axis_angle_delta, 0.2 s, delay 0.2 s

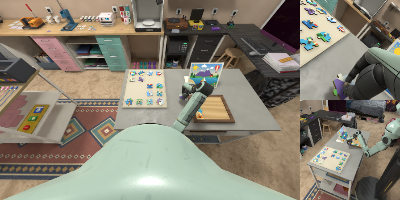R 579 -289 82, 1 0 -100, 99 10 1, 0, tips 19 43 148, 22 68 150, 8 54 76, -14 51 67. Base. Head 0 57. Camera 99 -18 755, 54 1 -84, 0 -100 -1

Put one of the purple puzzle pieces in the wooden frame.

position: -3.2 -8.6 -0.3; rotation: 0.01 0.04 1.00 11.7; thumb: 0.1 1.1 -0.3; index: 0.1 -1.1 -0.4; middle: 0.0 -0.1 0.1; ring: 0.0 0.0 0.0
base: 0.0 0.0 0.0
